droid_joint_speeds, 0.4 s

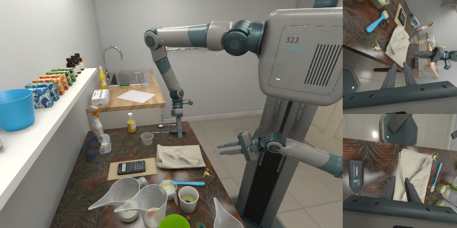R joints -20 92 -83 112 -89 -30 44, 67 -511 875, 30 29 -91, 73 54 41, 35. L joints -1 15 -82 115 10 -42 69, 110 -234 912, 0 -85 -53, -17 -52 83, 24. Torso joints 932. Camera 862 -37 1508, -73 -50 -46, -56 83 0

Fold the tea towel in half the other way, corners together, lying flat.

[-0.13, 0.15, 0.58, 0.06, 1.48, 0.55, -1.26, 0.65, 0.00, 0.00, 0.00, -0.01, 0.00, 0.01, 0.00, 0.81, 0.002]
